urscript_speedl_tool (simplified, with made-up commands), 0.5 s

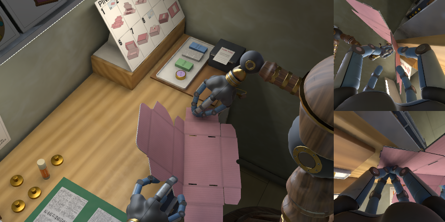R 160 1159 976, -60 79 -14, -38 -44 -82, 0, tips 0 -7 179, 9 2 180, -1 10 181, -11 1 179. L 42 1100 601, 49 32 81, -32 93 -17, 70, tips 0 45 179, 45 0 179, 0 -44 179, -45 0 179. Base. Camera 1983, 3 77 64, 100 -4 0

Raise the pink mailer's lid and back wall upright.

right: speedl(in_tool([0.000, 0.000, 0.000, 0.00, 0.00, 0.00]), a=5)
right: rq_move(255)
right: set_thumb([0.000, 0.000, 0.000])
right: set_index([0.000, 0.000, 0.000])
right: set_middle([0.000, 0.000, 0.000])
right: set_ring([0.000, 0.000, 0.000])
left: speedl(in_tool([-0.007, -0.005, -0.052, 0.15, -0.05, -0.64]), a=5)
left: rq_move(164)
left: set_thumb([0.000, 0.000, 0.000])
left: set_index([0.000, 0.000, 0.000])
left: set_middle([0.000, 0.000, 0.000])
left: set_ring([0.000, 0.000, 0.000])
set_base([0.000, 0.000, 0.000])
